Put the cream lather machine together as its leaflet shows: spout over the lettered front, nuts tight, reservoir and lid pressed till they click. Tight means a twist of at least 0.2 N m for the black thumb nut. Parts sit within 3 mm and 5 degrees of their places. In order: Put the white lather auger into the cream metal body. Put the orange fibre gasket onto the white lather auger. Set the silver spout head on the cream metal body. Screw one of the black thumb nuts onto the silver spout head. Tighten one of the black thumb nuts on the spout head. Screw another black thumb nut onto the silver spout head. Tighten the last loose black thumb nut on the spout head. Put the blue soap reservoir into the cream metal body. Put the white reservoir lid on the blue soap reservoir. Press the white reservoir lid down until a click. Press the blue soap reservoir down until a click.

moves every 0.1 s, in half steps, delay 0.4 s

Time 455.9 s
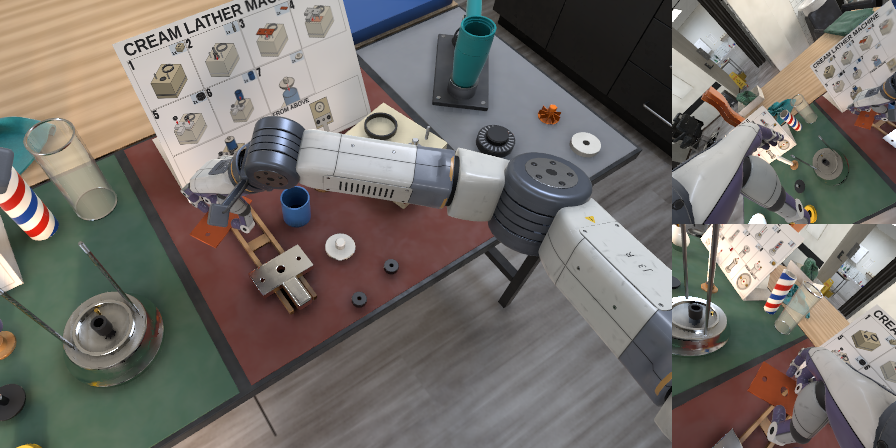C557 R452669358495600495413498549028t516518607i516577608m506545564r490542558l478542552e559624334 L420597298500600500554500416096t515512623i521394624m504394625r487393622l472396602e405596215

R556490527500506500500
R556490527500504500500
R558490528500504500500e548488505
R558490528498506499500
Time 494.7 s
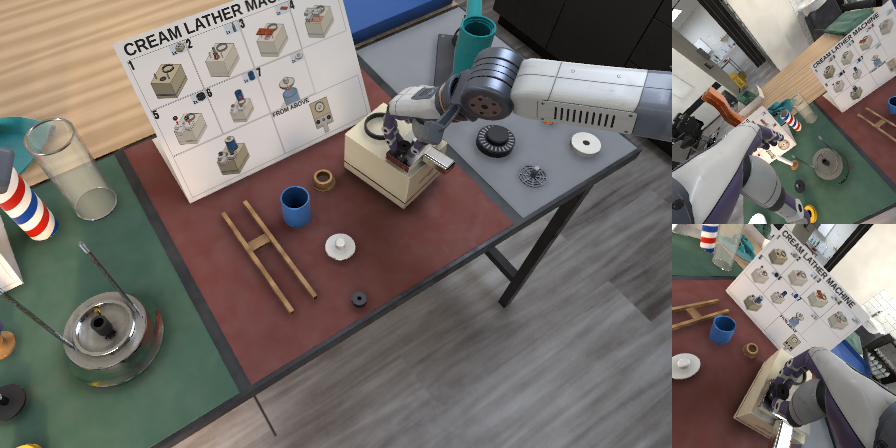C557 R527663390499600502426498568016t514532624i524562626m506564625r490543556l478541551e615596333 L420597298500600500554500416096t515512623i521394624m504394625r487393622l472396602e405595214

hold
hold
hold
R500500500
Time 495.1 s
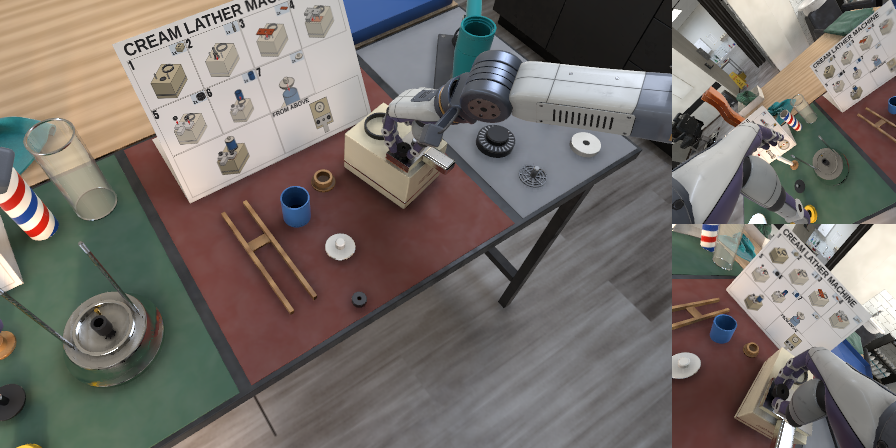C557 R526664390499600502426498568016t514532624i524562626m506564625r490543556l478541551e615597334 L420597298500600500554500416096t515512623i521394624m504394625r487393622l472396602e405595214

R500502500
R500504500
R502506501
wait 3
R500504500500508500500
R500504500500520500500
R500506500498528499500t503516495e489490504
R502506501498534499500
R502506501500538500500
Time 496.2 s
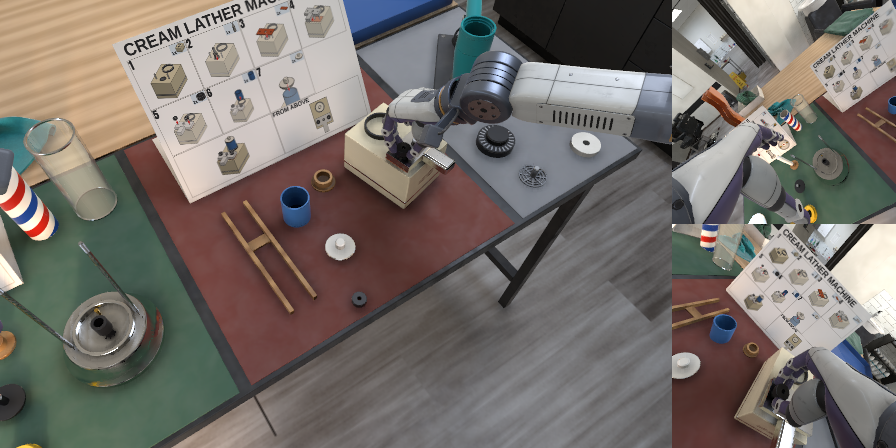C557 R526664390499600502426497568016t514532624i524561625m506564625r490543556l478541551e615597334 L420596298500600500554500416096t515512623i521394624m504394625r487393622l472396602e405595214

R500506500500538500500
R500504500500538500500
R500504500500538500500
R500504500501538498500e474492508
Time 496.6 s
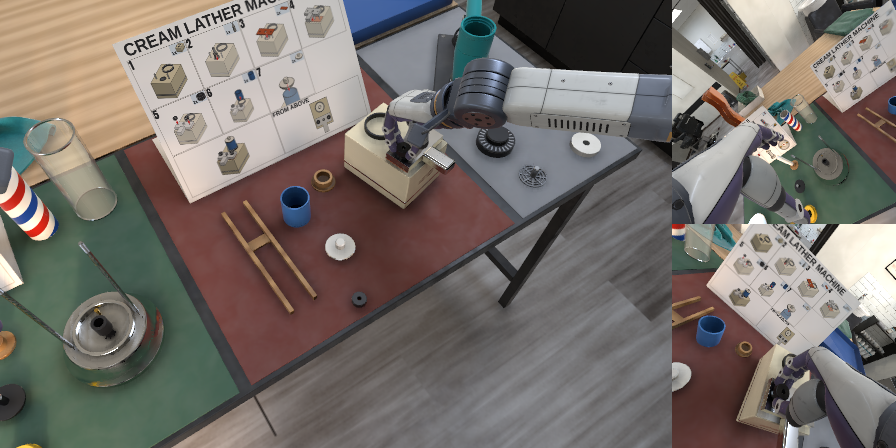C557 R526664390499600502438498578016t513532624i524561625m506564625r490543556l478541551e613595334 L420596298500600500554500416096t515512623i521394624m504394625r487393622l472396602e405595214

R500504500499536497500
R502504501498538499500
R502504501500538500500
R500504500500538500500
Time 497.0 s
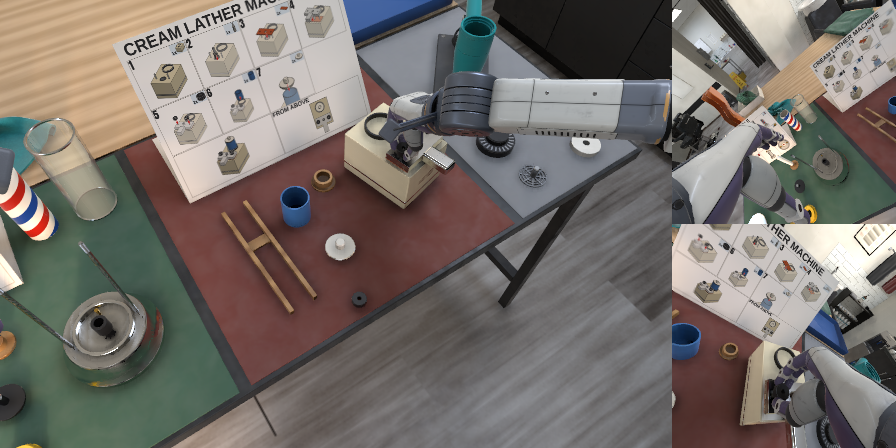C557 R526664391499600503465497594016t514532624i524561625m506564625r490543556l478541551e610595335 L420597298500600500554500416096t515512623i521394624m504394625r487393622l472396602e405595214

R500504500500536500500
R500504500499538497500e463494507
R500504500499538497500
R500502500500536500500
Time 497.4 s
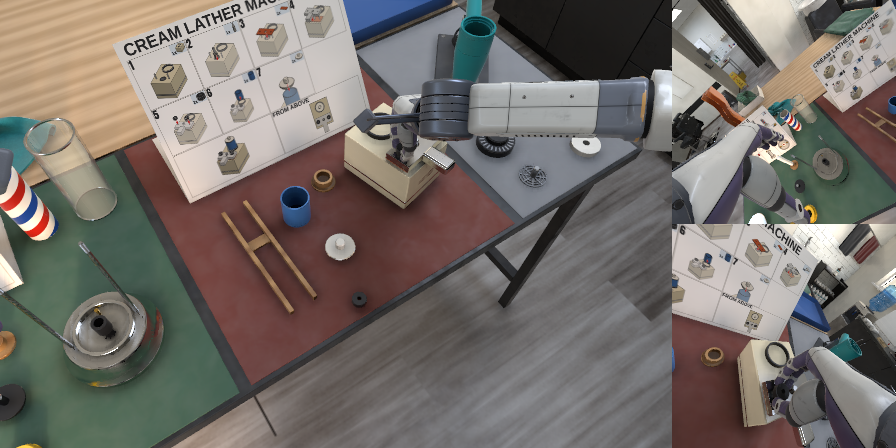C557 R526664391500600502492498600016t514532624i524561625m506564625r490543556l478541551e604594337 L420597298500600500554500416096t515512623i521394624m504394625r487393622l472396602e405595214

R502502501500536500500
R502504501498538499500
R499504502498538499500
R499504502501536498500e459500503
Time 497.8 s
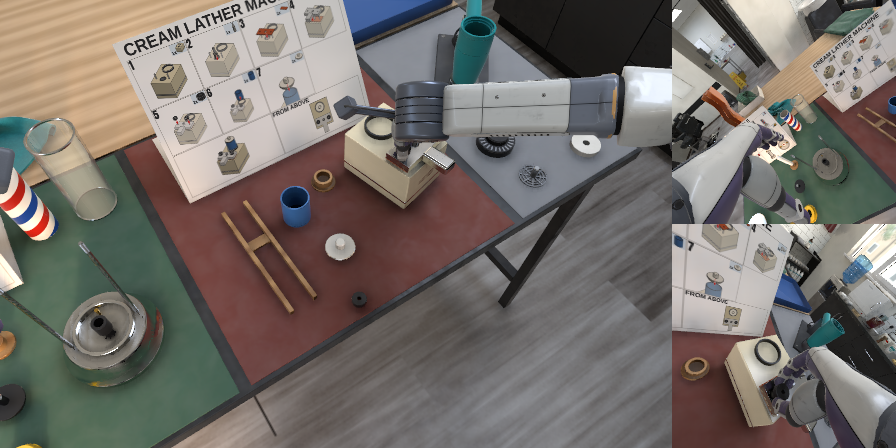C557 R526664391501600502516498599016t514532624i524561625m506564625r490543556l478541551e597594338 L420596298500600500554500416096t515512623i521394624m504394625r487393622l472396602e405595214

R500504500501536498500
R502502501500536500500
R502504501500536500500
R500504500500536500500
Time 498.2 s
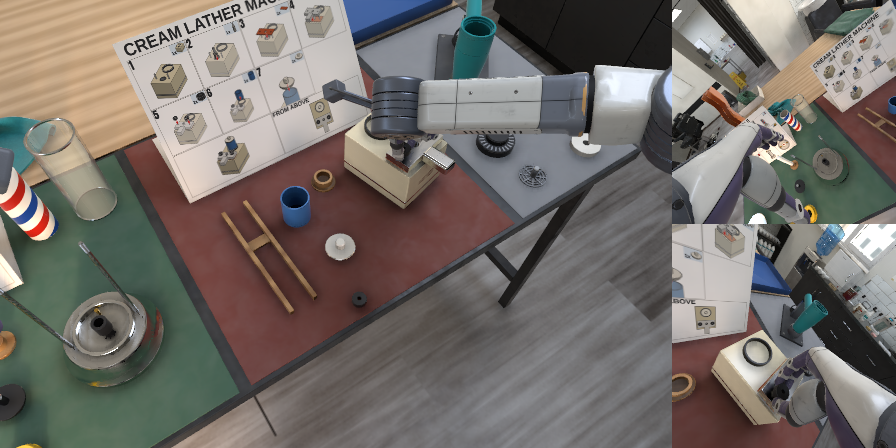C557 R526664391501600501546498589016t514532624i524561625m506564625r490543556l478541551e589595339 L420596298500600500554500416096t515512623i521394624m504394625r487393622l472396602e405595214

R500504500498538499500
R500504500498538499500
R500504500500536500500
R500502500500536500500e466506497
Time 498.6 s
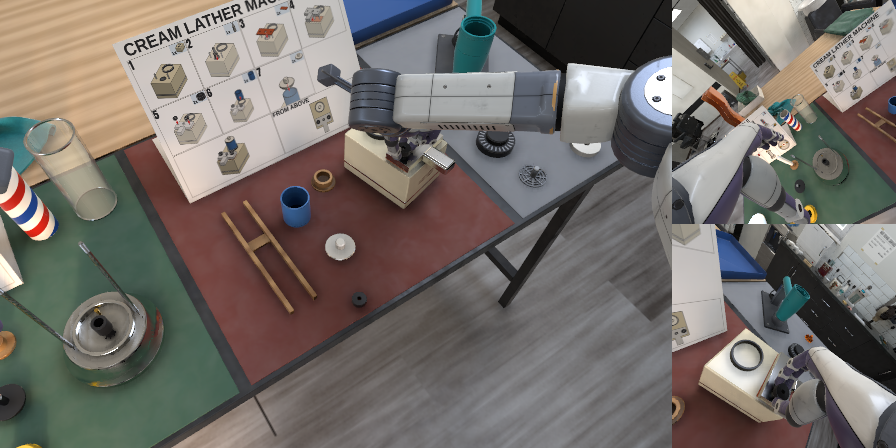C557 R526664391502600502566498575016t514532624i524561625m506564625r490543556l478541551e582596340 L420597298500600500554500416096t515512623i521394624m504394625r487393622l472396602e405595214

R500502500500534500500
R500502500500528500500
R500502500498522499500
hold
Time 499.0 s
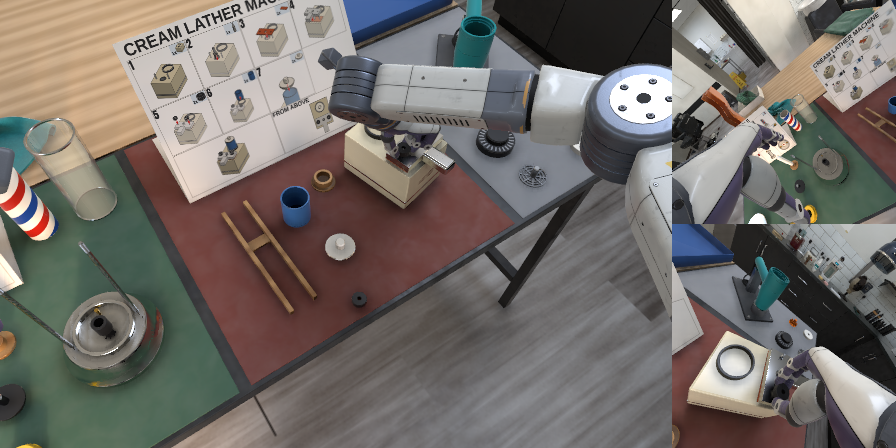C557 R526664391502600501586498551016t514532624i524561625m506564625r490543556l478541551e574598340 L420597298500600500554500416096t515512623i521394624m504394625r487393622l472396602e405595214

hold
R500502500500500500500
hold
hold
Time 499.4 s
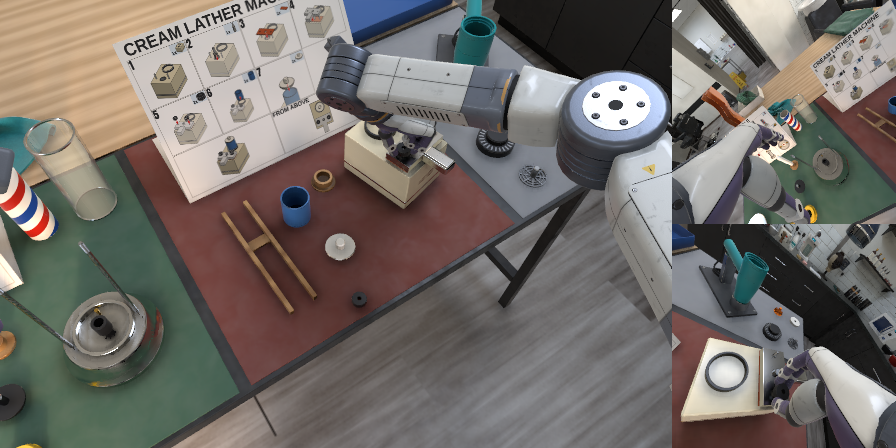C557 R526664391502600500594498533016t514532624i524561625m506564625r490543556l478541551e568600339 L420597298500600500554500416096t515512623i521394624m504394625r487393622l472396602e405595214

R500498500t502508498i499495499m500496499
R500496500t500499500i500499500m500499500
Rt500498500i500502500m500502500
R500496500502498501500t500496500i500504500m500504500
R500496500502490501500
R500494500500482500500m500502500
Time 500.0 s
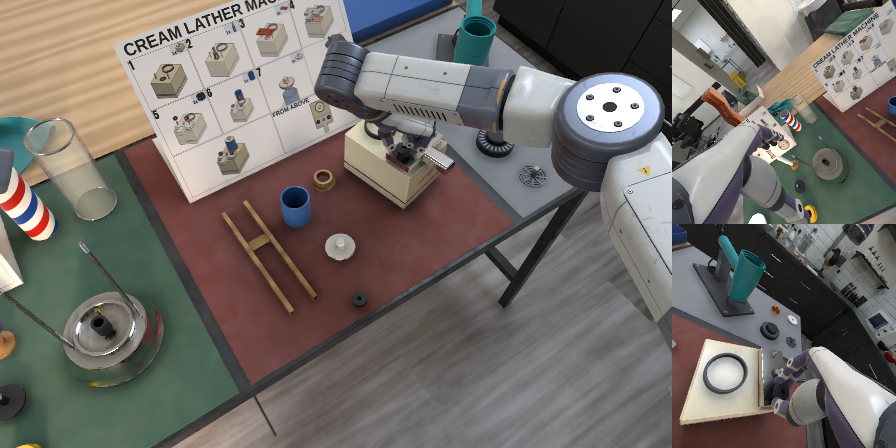C557 R526664391503600500595497530017t515531624i524562626m506564625r490543556l478541551e567600339 L420597298500600500554500416096t515512623i521394624m504394625r487393622l472396602e405595214

R500494500500474500500i500502500m500499500r500498504l500499502
R500496500500466500500m500499500l500498505
R501498498500464500500r500498507l500499504e532484502
R501500498500464500500
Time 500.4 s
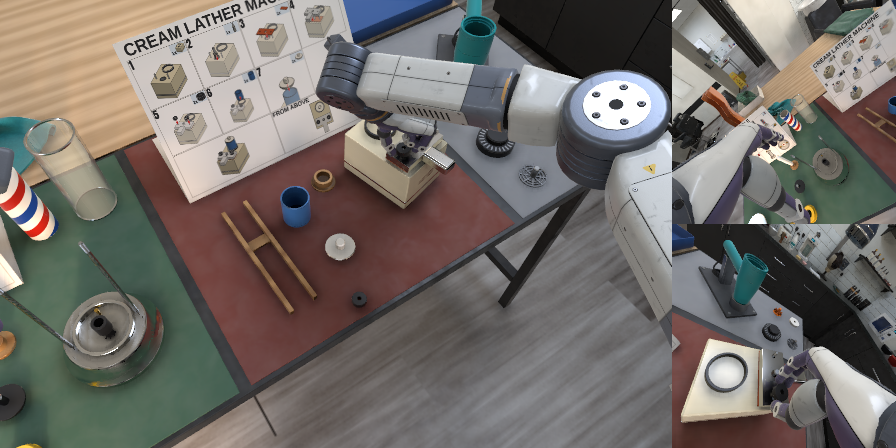C557 R526664391502600500594498535024t514527624i524565626m506568625r490543556l478541551e569599339 L420597298500600500554500416096t515512623i521394624m504394625r487393622l472396602e405595214

R500500500500464500500r500500504l501500502
R500500500500464500500r500500502
R501500498500464500500r500500502l500500502
R501500498499466502500r500500502l500500502
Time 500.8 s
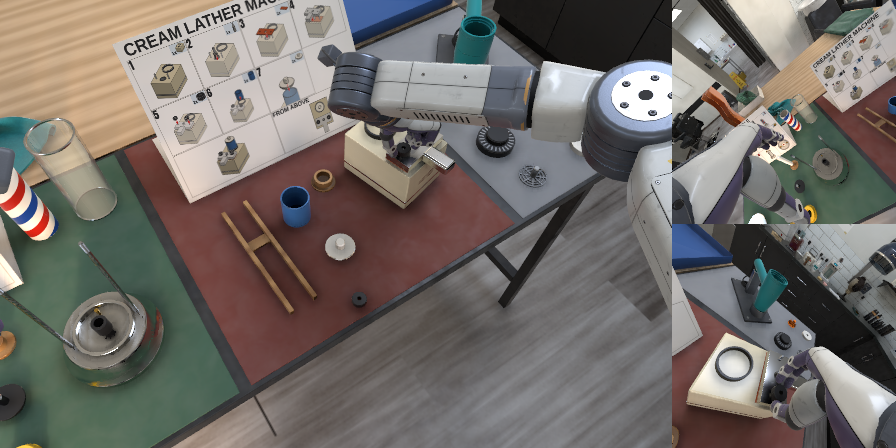C557 R526663391503600501582497557025t514527624i524567626m506567625r490540562l478540555e575597340 L420597298500600500554500416096t515512623i521394624m504394625r487393622l472396602e405595214

R501500498499464502500e534488498
R500500500500464500500
R500500500500464500500l500499501
R501500498500464500500
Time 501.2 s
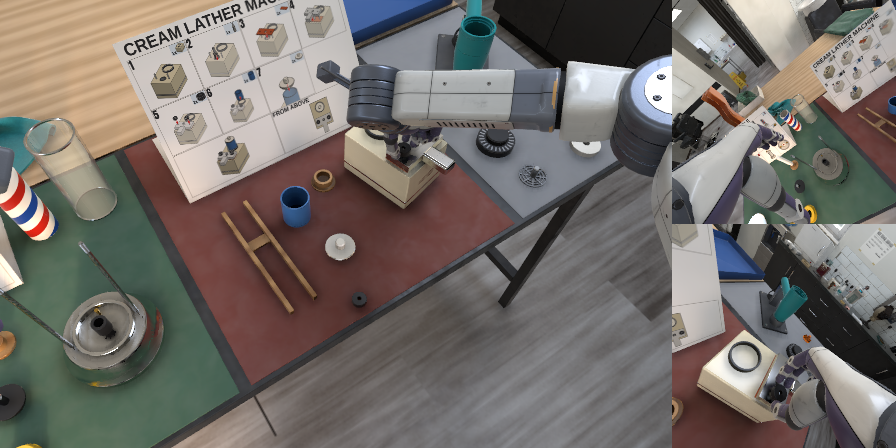C557 R526663391502600502566497575025t514527624i524567626m506567625r490540564l479540557e582595340 L420596298500600500554500416096t515512623i521394624m504394625r487393622l472396602e405595214

R501500498500464500500
R500500500500466500500
R500500500500466500500
R500498500499464502500
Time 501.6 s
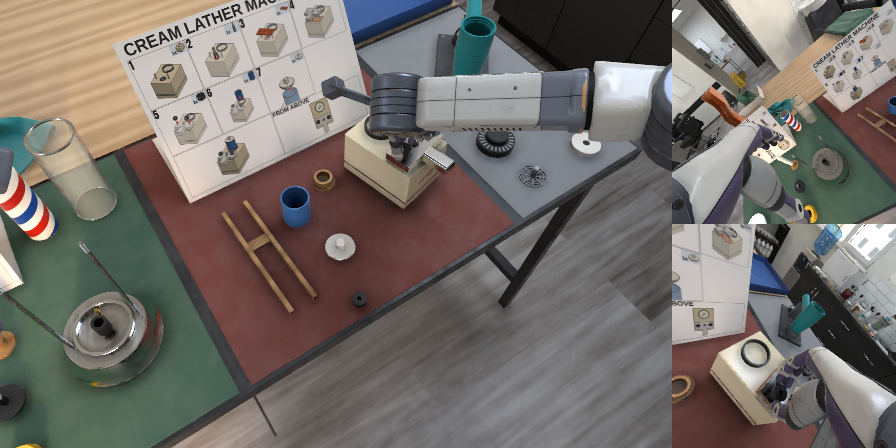C557 R526663391502600502541498591025t514527624i524567626m506567625r490540566l478539559e590593339 L420597298500600500554500416096t515512623i521394624m504394625r487393622l472396602e405595214

R502498501499464502500e535496492
R503500499500464500500
R501500498502464501500
R503500499500464500500
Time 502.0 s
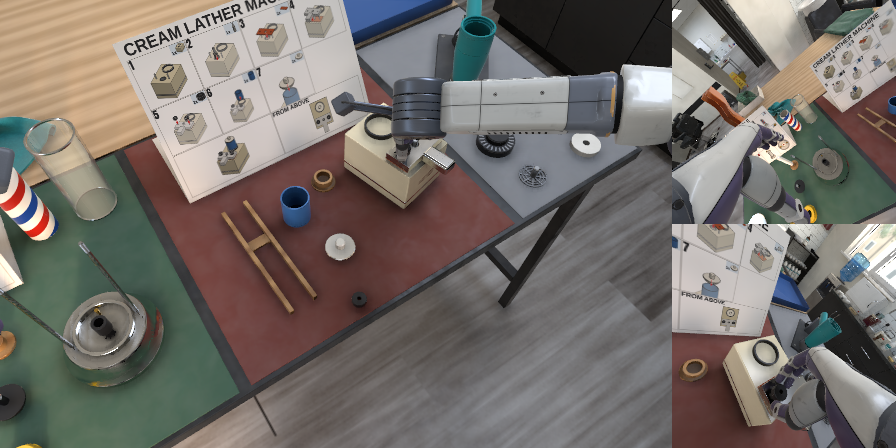C557 R526663391502600502515498599025t514527624i524567626m506567625r490540566l478539560e597594338 L420597298500600500554500416096t515512623i521394624m504394625r487393622l472396602e405595214

R502500501500466500500
R500502500499464502500
R501502498499464502500e524500491
R502500501500464500500
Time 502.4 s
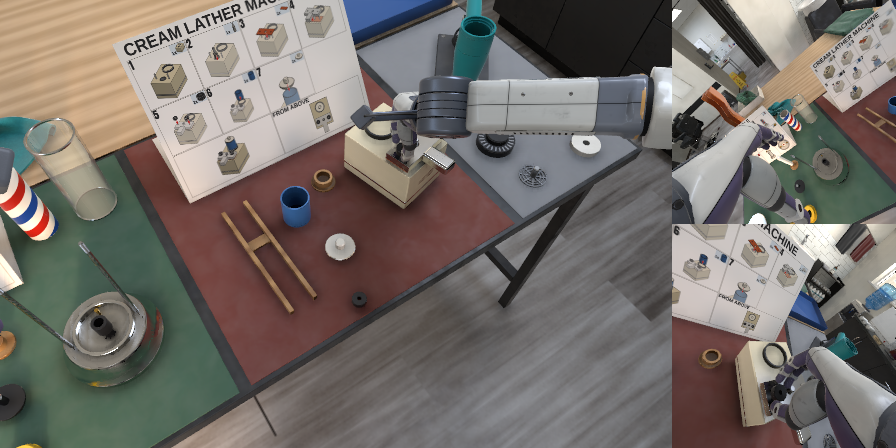C557 R526663391501600503488497599025t514527624i524567626m506567625r490540566l478539560e604593337 L420597298500600500554500416096t515512623i521394624m504394625r487393622l472396602e405595214

R502498501500464500500
R502498501500464500500
R502500501499464502500
R500500500499466502500
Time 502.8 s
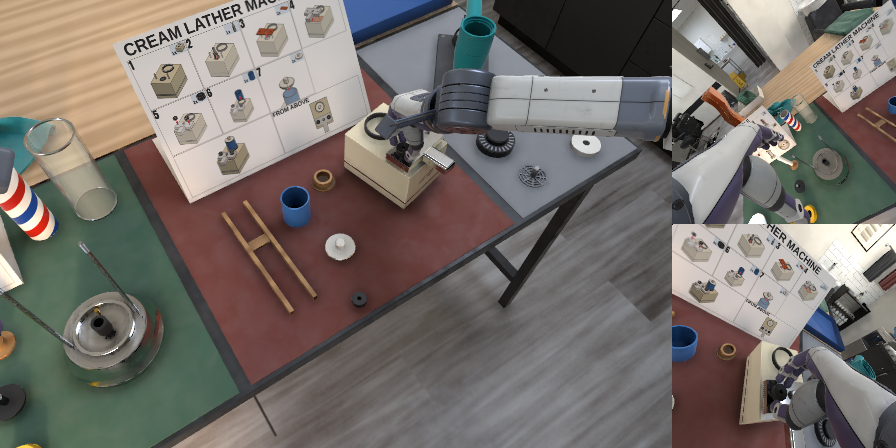C557 R526663390500600502465498594025t514527624i524567626m506567625r490540566l478539560e610594335 L420597298500600500554500416096t515512623i521394624m504394625r487393622l472396602e405595214

R500502500500466500500
R502502501500464500500e505502498
R502500501500464500500
R502498501500464500500
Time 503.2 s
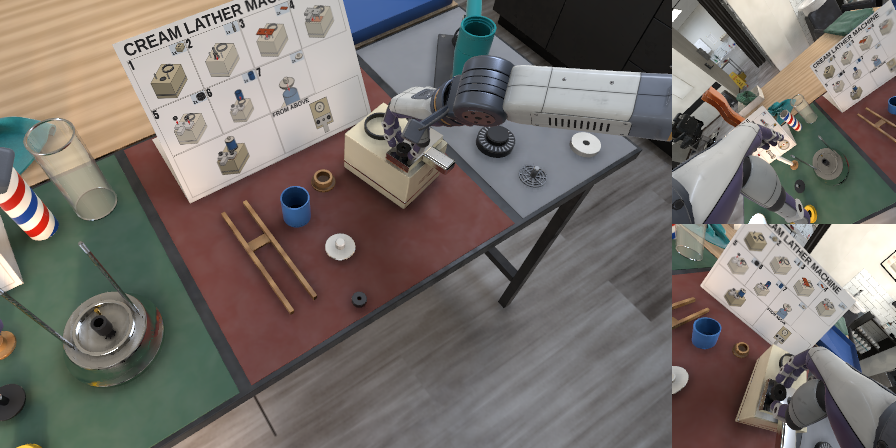C557 R527663391499600502438498579025t514527624i524567626m506567625r490540566l478539560e614595334 L420596298500600500554500416096t515512623i521394624m504394625r487393622l472396602e406595214

R500502500500464500500
R499500502500464500500
R502500501500464500500
R501500498500462500500
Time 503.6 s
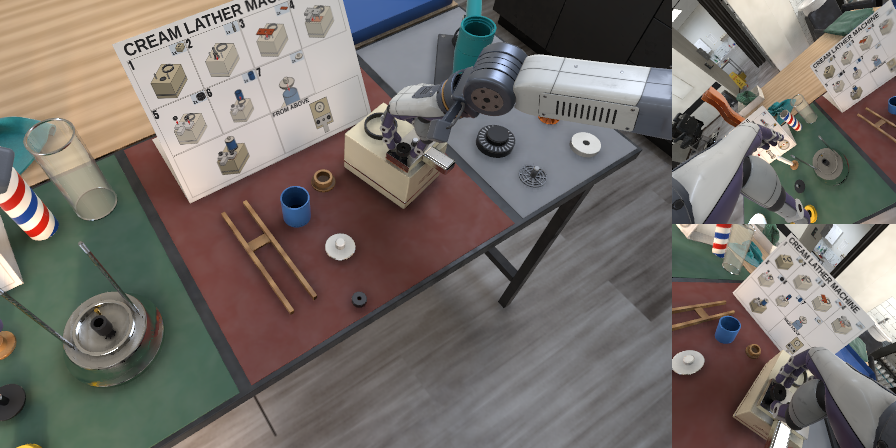C557 R527663391499600502420498560025t514527624i524567626m506567625r490540566l478539560e615596333 L420597298500600500554500416096t515512623i521394624m504394625r487393622l472396602e406595214

R500500500500462500500
R499500502500464500500e484510506
R502500501500464500500
R500502500500464500500
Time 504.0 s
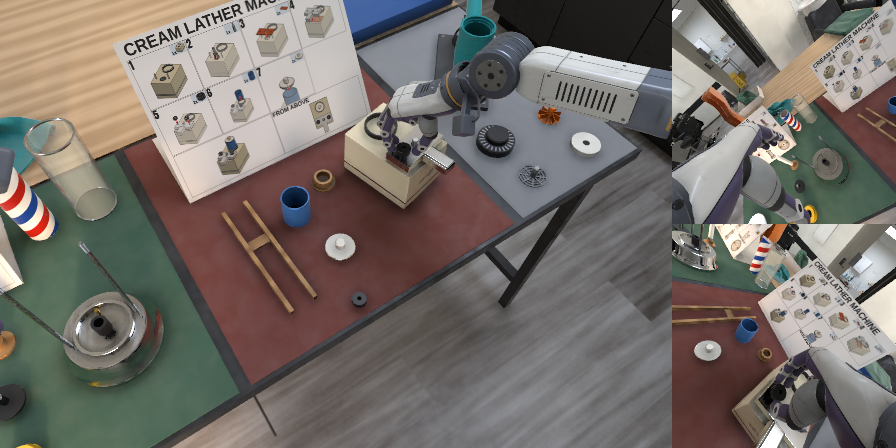C557 R527663391498600501408498539025t514527624i524567626m506567625r490540566l478539560e615600334 L420597298500600500554500416096t515512623i521394624m504394625r487393622l472396602e406595214

R500502500500464500500
R502500501500464500500
R502502501500464500500
R499504502500466500500
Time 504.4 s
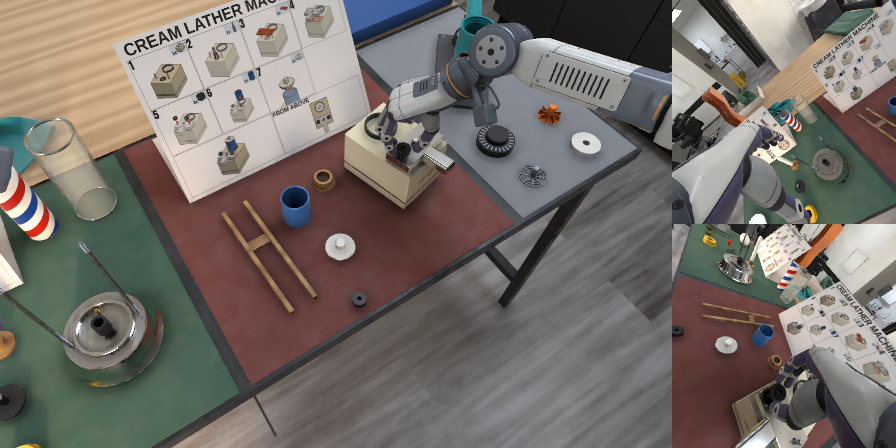C557 R527662391498600501401498512025t514527624i524567626m506567625r490540566l478539560e611603335 L420596298500600500554500416096t515512623i521394624m504394625r487393622l472396602e405595214

R500508500500472500500
R500508500500480500500
R500506500500490500500
R500502500500496500500
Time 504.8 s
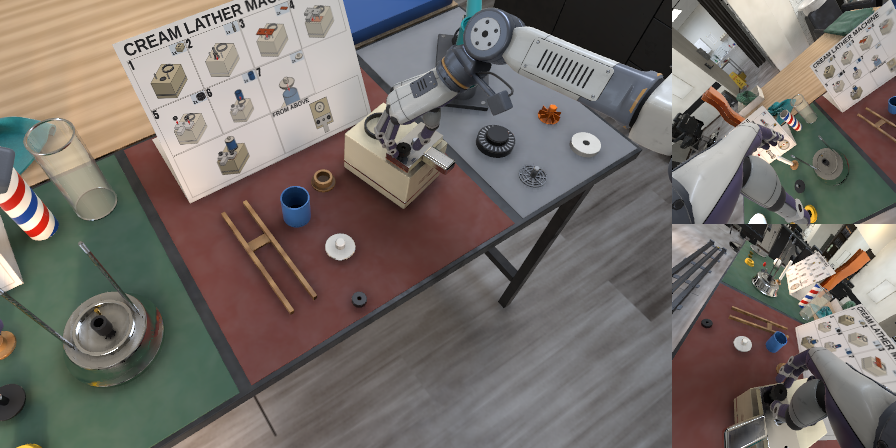C557 R527663391497600500402497482025t514527624i524567626m506567625r490540566l478539560e605606337 L420597298500600500554500416096t515512623i521394624m504394625r487393622l472396602e405595214

hold
hold
Rt501505500i500494500m500495500
hold
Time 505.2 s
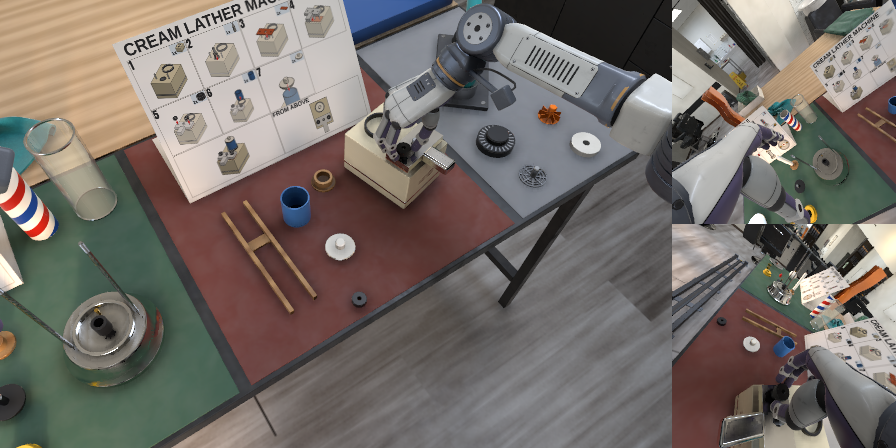C557 R527664391497600500405497470025t514527624i524567626m506567625r490540566l478539560e600608338 L420597298500600500554500416096t515512623i521394624m504394625r487393622l472396602e405595214

Rt500505500i500493500m500495500
Rt500500499i500497500m500499500
Rt501507498i499496498m500496498r500500499l501500499
Rt501513496i498493497m500494497r500500497l501500497
Rt502518495i498491497m499491497
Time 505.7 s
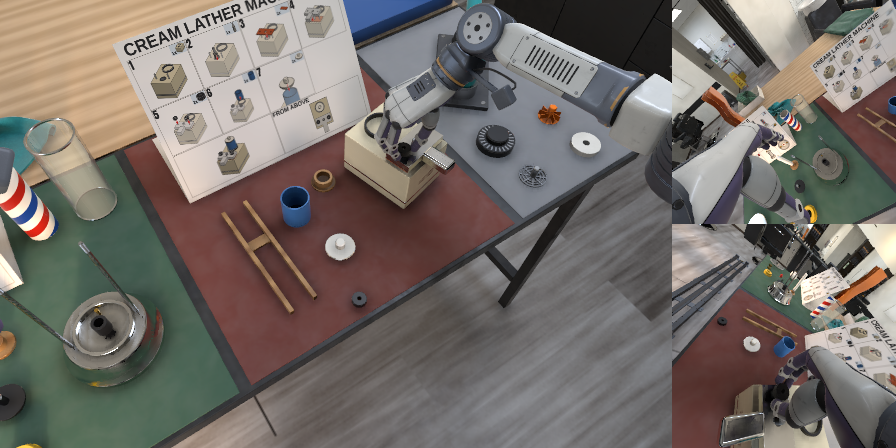C557 R527664391497600500405497469021t515529624i524564626m506565625r490540566l478539560e600608338 L420597298500600500554500416096t515512623i521394624m504394625r487393622l472396602e405595214

Rm499492497r500500497l501500497
Rt501511497i499494498m500494498r500500497l501501497
Rt501510497
Rr500500497l500500498
Rr500500497l500500498
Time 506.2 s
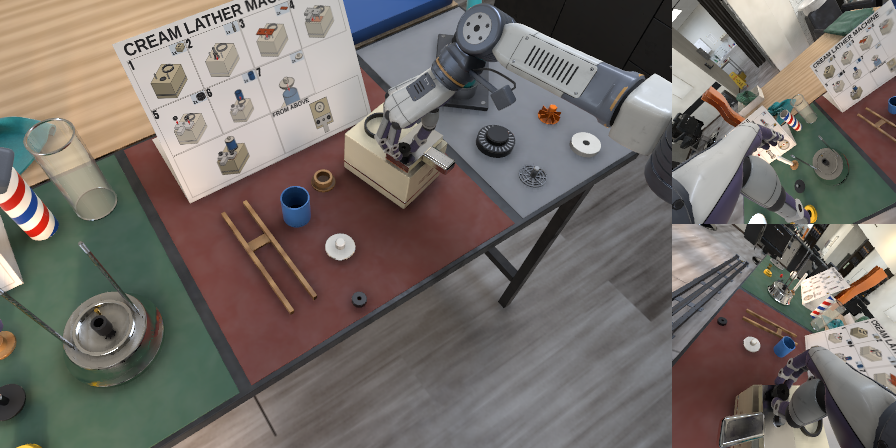C557 R527664391497600500405497469016t515531624i524561625m506564625r490540563l479539557e600608338 L420597298500600500554500416096t515512623i521394624m504394625r487393622l472396602e405595214

hold
R501500503
Rr500501498l500501499
Rt500511497m499493497
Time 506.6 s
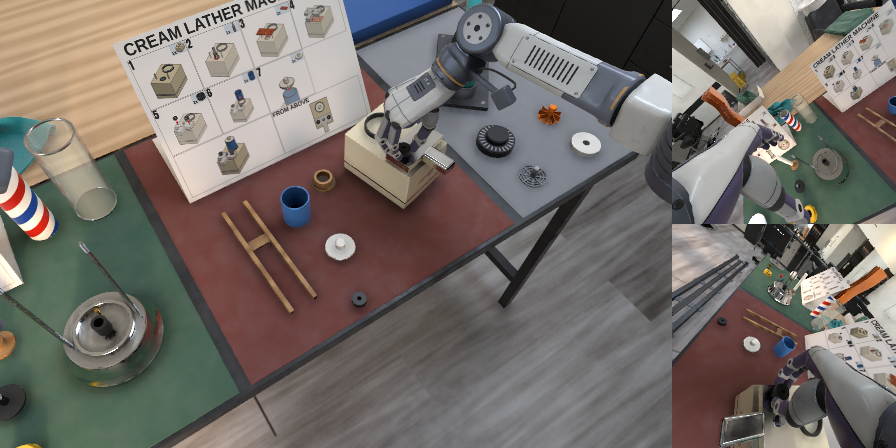C557 R527664391497600500405497469016t515531624i524561625m507564625r490540560l479539554e600608338 L420597298500600500554500416096t515512623i521394624m504394625r487393622l472396602e405595214

Rt500513496i499492498l500501499
Rt501515495m499492496r499501499l500501499
Ri498491497m500491496
R501500503500506500500r499501499
R501500503500514500500r500502499e518490495
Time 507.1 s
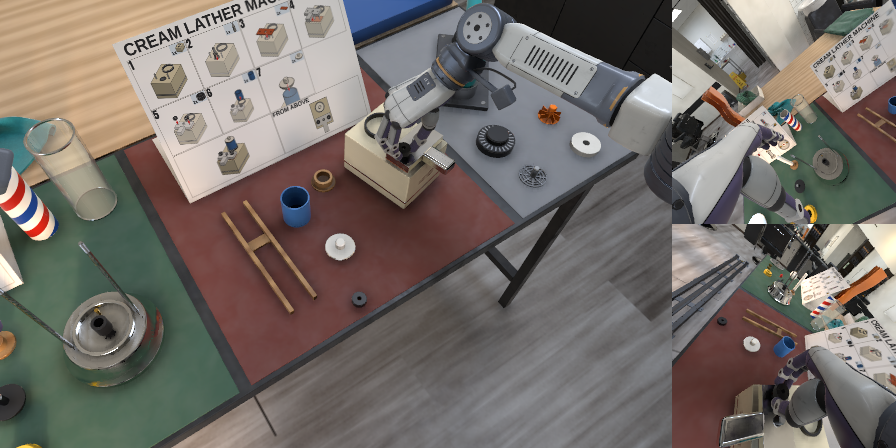C557 R527664391497600500405497469016t515532624i524561625m506564625r491541557l479541552e599608338 L420597298500600500554500416096t515512623i521394624m504394625r487393622l472396602e405595214

R502500501500524500500
R502500501500532500500
R502500501500536500500
R502500501500536500500
R501500503500538500500
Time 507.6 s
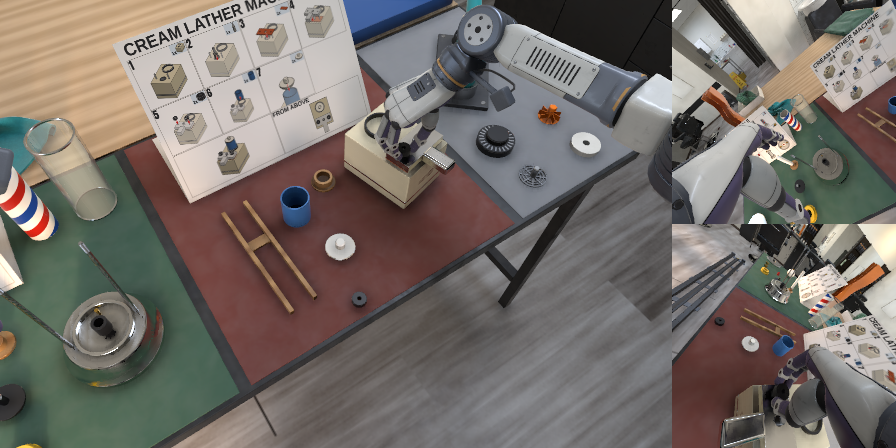C557 R527664391497600500403497474016t515532624i524561625m507564625r490542556l478541551e601608338 L420597298500600500554500416096t515512623i521394624m504394625r487393622l472396602e405595214

R501500503500538500500
R502500501500538500500e525478490
R502500501502538501500
R502500501503536499500
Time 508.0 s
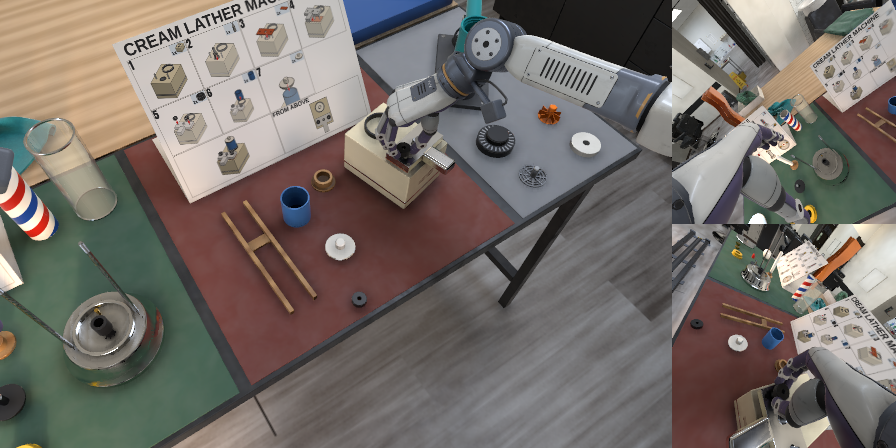C557 R527664391498600500400498495016t515532624i524561625m507564625r490543556l478541551e608606336 L420596298500600500554500416096t515512623i521394624m504394625r487393622l472396602e406595214

R502500501500536500500
R501500503500538500500
R504500502500538500500
R502502501500536500500e499474497
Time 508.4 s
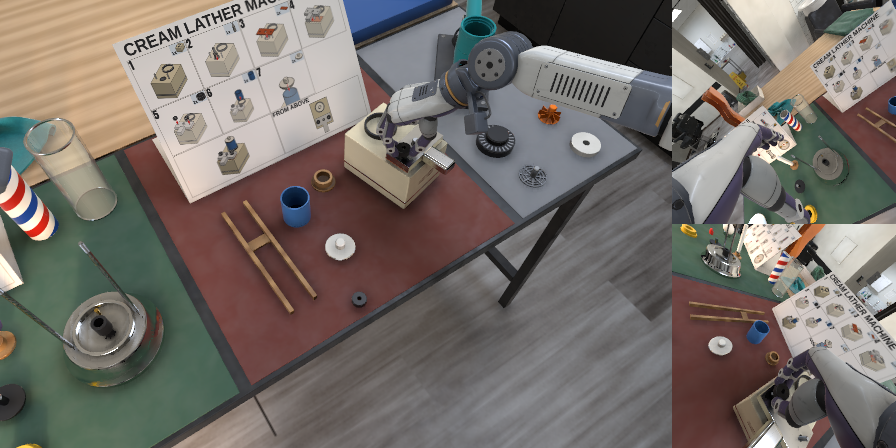C557 R527664391498600501404498526016t515532624i524561625m507564625r490543556l478541551e613602335 L420596298500600500554500416096t515512623i521394624m504394625r487393622l472396602e405595214

R502502501500538500500
R502502501501538498500
R501502503500536500500
R502502501500536500500
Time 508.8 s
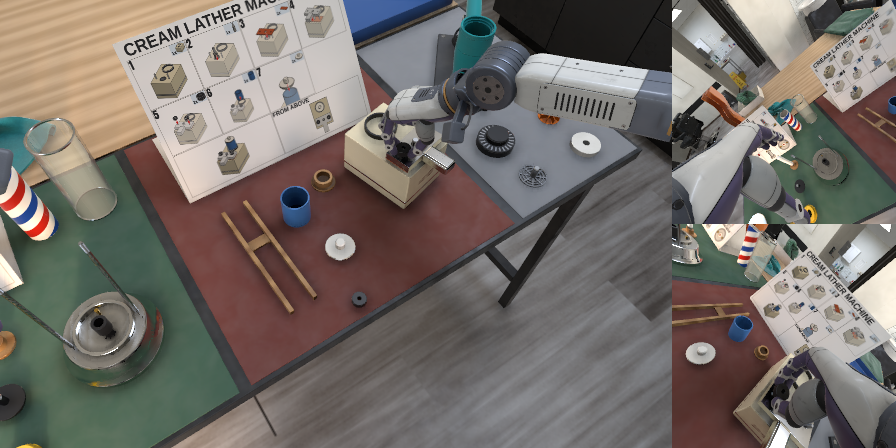C557 R527664391498600502413498549016t515532624i524561625m507564625r490543556l478541551e615598334 L420597298500600500554500416096t515512623i521394624m504394625r487393622l472396602e405595214

R502502501500538500500
R501502503499538497500
R502502501499536497500
R502502501500536500500
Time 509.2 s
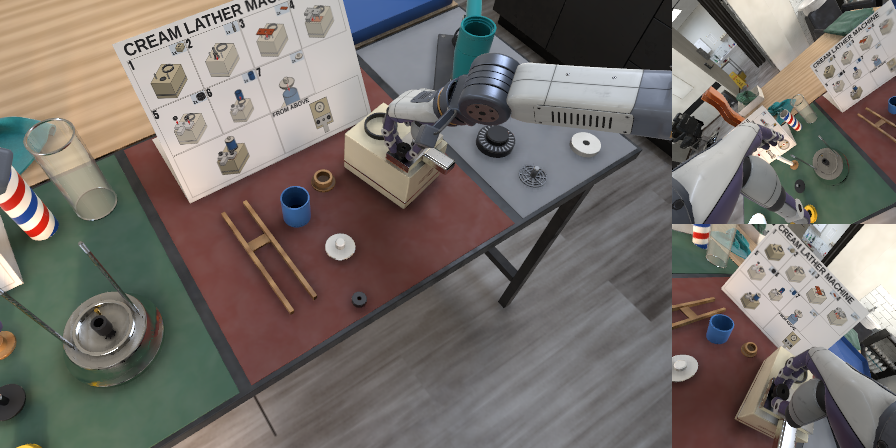C557 R526665391499600502431498573016t515532624i524561625m507564625r490543556l478541551e614594334 L420597298500600500554500416096t515512623i521394624m504394625r487393622l472396602e406595214

R502502501500536500500t500515495m499492497e480492506
R502502501500538500500
R502502501500538500500
R502502501500536500500
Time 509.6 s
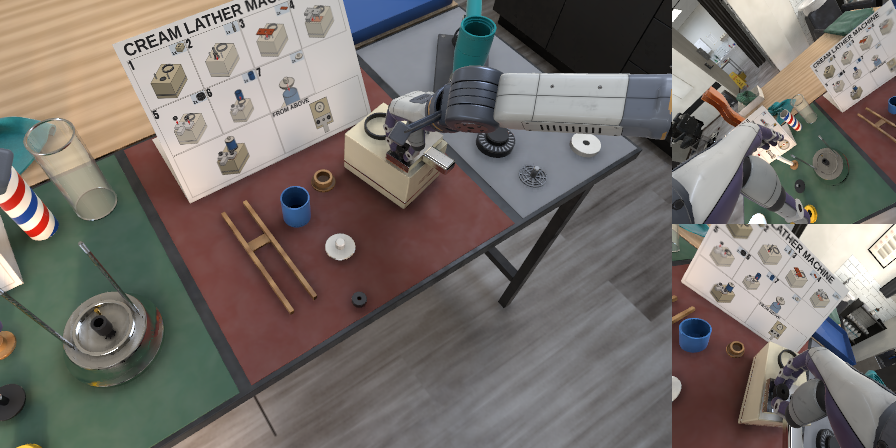C557 R526665391500600502451498587016t516532624i524561625m507564625r490543556l478541551e611593335 L420597298500600500554500416096t515512623i521394624m504394625r487393622l472396602e406595214

R502502501499536497500
R502502501499536497500
R502502501500538500500e465494508
R502502501500538500500t500516495i499493498
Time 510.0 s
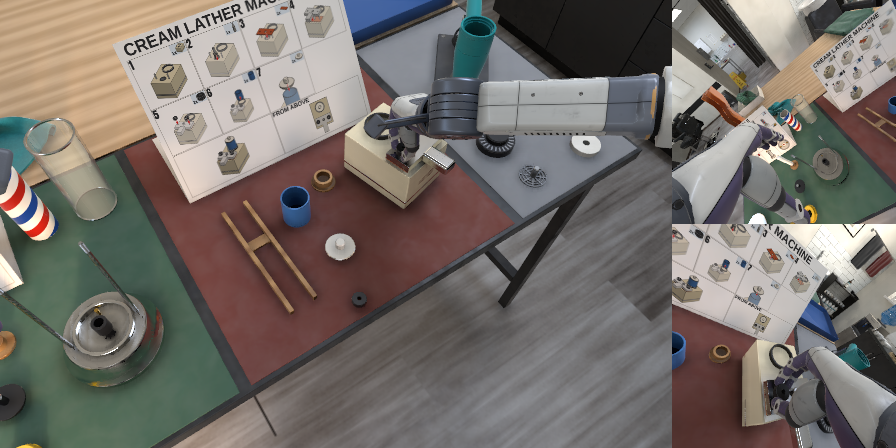C557 R526665391500600503480497598016t515532624i524561625m506564625r490543556l478541551e606592336 L420597298500600500554500416096t515512623i521394624m504394625r487393622l472396602e406595214

R502502501498536499500
R502502501498536499500
R502502501500536500500
R502502501500532500500
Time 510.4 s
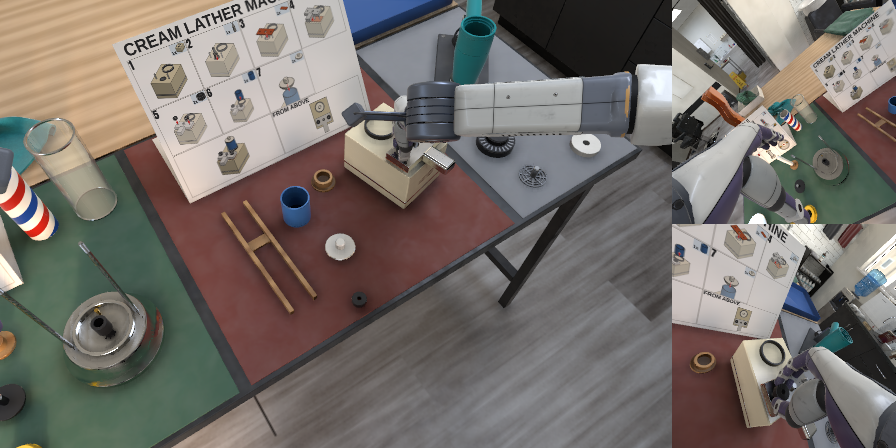C557 R526665391500600503507497600016t515531624i524561625m506564625r490543556l478541551e599592338 L420597298500600500554500416096t515512623i521394624m504394625r487393622l472396602e405595214

R502502501498526499500
R503502499498516499500
hold
hold
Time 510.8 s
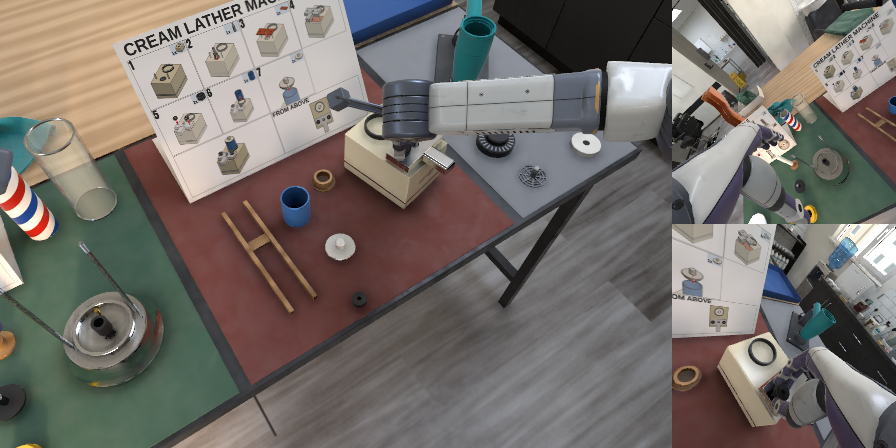C557 R526665391501600502534498594016t515531624i524560625m506564625r490543556l478541551e592592339 L420597298500600500554500416096t515512623i521394624m504394625r487393622l472396602e405595214

hold
R500502500500508500500e487494500
R500502500500518500500
R503502499500526500500
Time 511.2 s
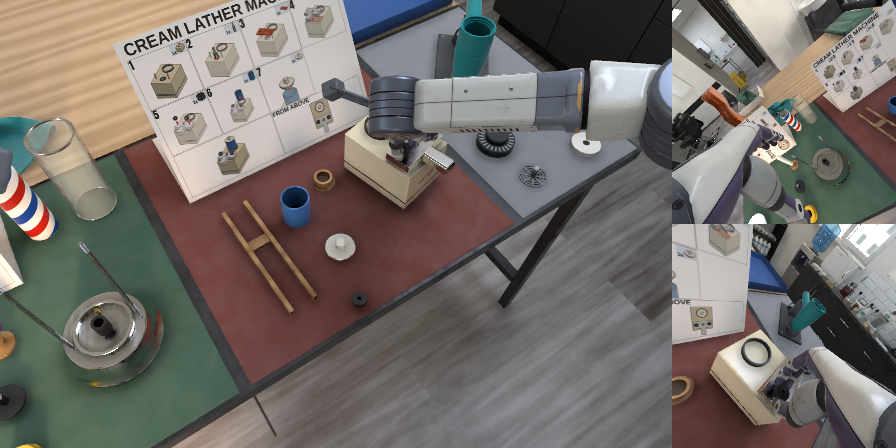C557 R526665391501600502546498589016t515531624i524560625m506564625r490543556l478541551e589593339 L420597298500600500554500416096t515512623i521394624m504394625r487393622l472396602e405595214

R503502499498530499500
R503502499498534499500
R502502501500534500500
R502502501500534500500
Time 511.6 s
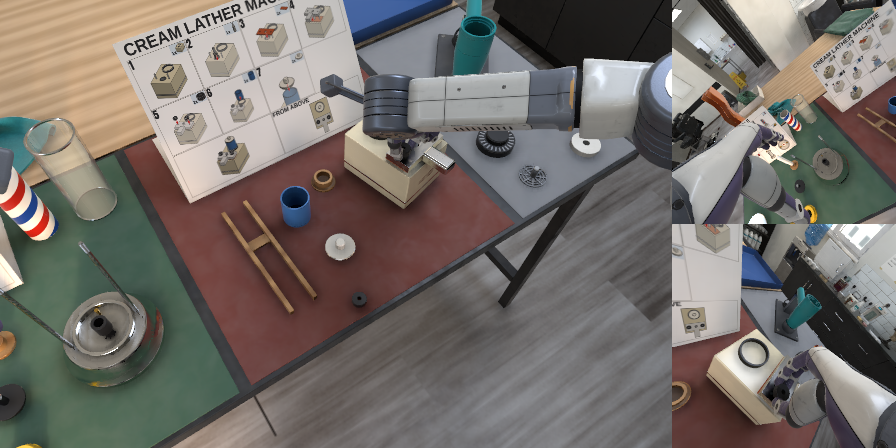C557 R526665391501600502552498585016t514531624i524560625m506564625r490543556l478541551e586592339 L420596298500600500554500416096t515512623i521394624m504394625r487393622l472396602e405595214

R502502501500534500500
R502502501498534499500
R502502501498534499500
R502502501500534500500e466506497
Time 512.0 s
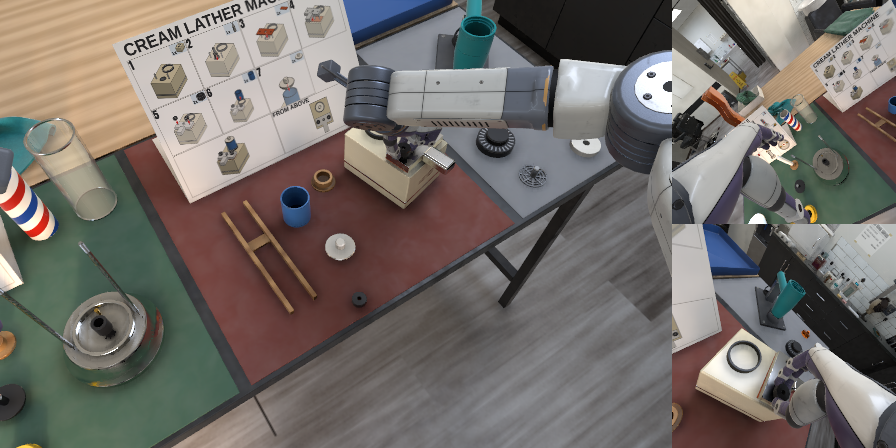C557 R526665391502600501573498568016t514531624i524560625m506564625r490543556l478541551e580594340 L420597298500600500554500416096t515512623i521394624m504394625r487393622l472396602e405595214

R502502501500532500500
R502502501500526500500
R501502498500520500500
hold
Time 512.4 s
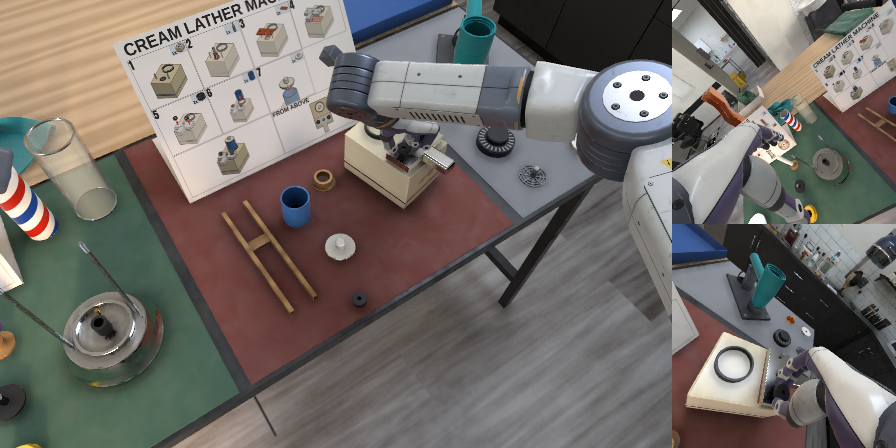C557 R526665392502600500588498547016t514531624i524560625m506564625r490543556l478541551e573596339 L420597298500600500554500416096t515512623i521394624m504394625r487393622l472396602e405595214

hold
Rt502516495
hold
hold
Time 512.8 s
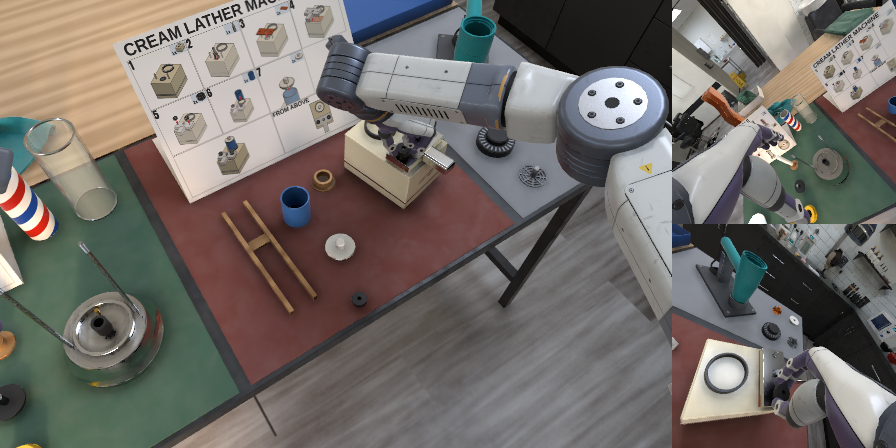C557 R526665392502600500595498530016t514531624i524560625m506564625r490543556l478541551e568598339 L420597298500600500554500416096t515512623i521394624m504394625r487393622l472396602e405595214

R501498498t501508498i499497499m500496499
R501496498t499500500i500499500m500499500
R500496500500500500500t499498500i500502500m500502500
R500496500500498500500t500497500i500504500m500504500
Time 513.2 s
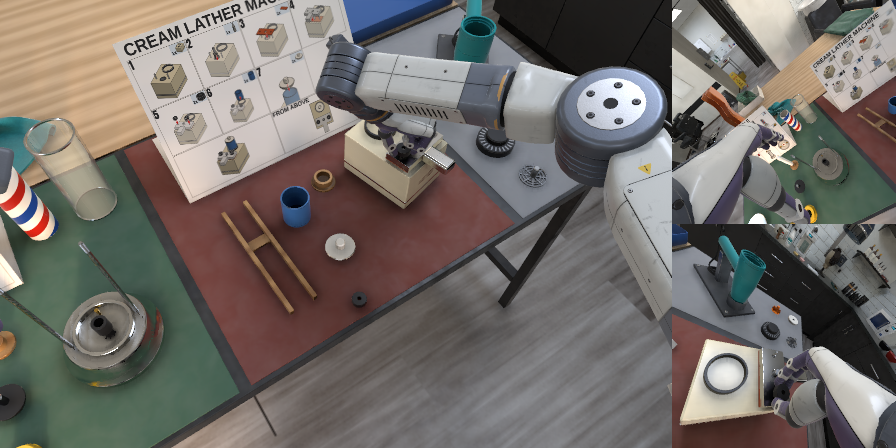C557 R526665392502600500595498530016t514531624i524560625m506564625r490543556l478541551e567598339 L420597298500600500554500416096t515512623i521394624m504394625r487393622l472396602e405595214

R501496498499488502500
R501496498500478504500m500501500
R501494498500470504500
R500494500499464502500i500503500r500498504l500500503
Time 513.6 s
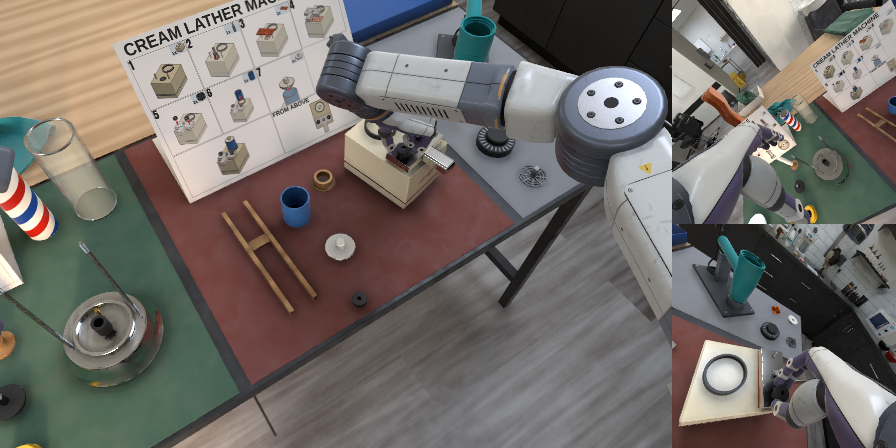C557 R526664392502600500595498530019t514529624i524561625m506564625r490543556l478541551e567598339 L420597298500600500554500416096t515512623i521394624m504394625r487393622l472396602e405595214

R502496501500462500500t500499500r500499504l500499503
R500498500500462500500e533484500
R500500500499464502500r500500502l500500502
R500500500500464500500r500500502l500500502
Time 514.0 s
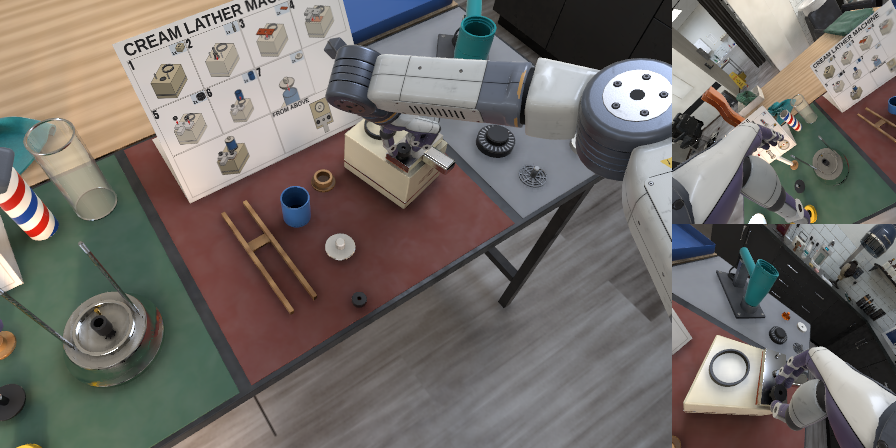C557 R526663391500600500590500544023t515527624i524564625m507567625r490543556l478541551e573596339 L420597298500600500554500416096t515512623i521394624m504394625r487393622l472396602e405595214

R501502498500462500500m500501500
R501502498500462500500r500500502l500500502
R502500501500464500500r500500502
R500498500500464500500l500500502e533490496
